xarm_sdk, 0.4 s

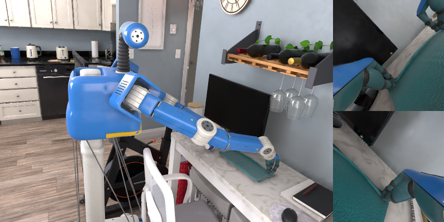R 784 -363 939, 10 2 -99, 97 22 10, 0, tips 15 41 125, 22 50 126, 4 50 125. L 726 -117 941, 38 0 -93, -93 2 -38, 0, tips 17 -41 126, 23 -54 127, 5 -49 125. Base. Camera -120 -1244 1654, 30 89 -35, 95 -30 6
right.set_servo_cartesian([783.9, -363.1, 939.1, 174.2, 0.0, 102.9])
right.set_gripper_position(0)
right.move_thumb(14.7, 41.0, 125.2)
right.move_index(21.5, 50.2, 125.6)
right.move_middle(4.3, 50.0, 125.0)
left.set_servo_cartesian([725.7, -116.8, 941.5, -157.8, 0.4, -90.9])
left.set_gripper_position(0)
left.move_thumb(16.6, -41.0, 126.0)
left.move_index(22.9, -54.3, 126.8)
left.move_middle(4.7, -48.9, 124.5)
base.move(0.0, 0.0, 0.0)

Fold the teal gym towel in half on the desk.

right.set_servo_cartesian([784.6, -363.6, 941.5, 174.2, 0.0, 102.9])
right.set_gripper_position(176)
right.move_thumb(15.0, 26.2, 124.9)
right.move_index(22.5, 67.3, 125.8)
right.move_middle(4.7, 63.1, 124.8)
left.set_servo_cartesian([725.5, -116.8, 944.8, -157.8, 0.3, -90.9])
left.set_gripper_position(156)
left.move_thumb(15.4, -27.1, 124.9)
left.move_index(20.8, -61.4, 124.9)
left.move_middle(4.3, -65.6, 125.3)
base.move(-0.1, 0.1, 0.0)
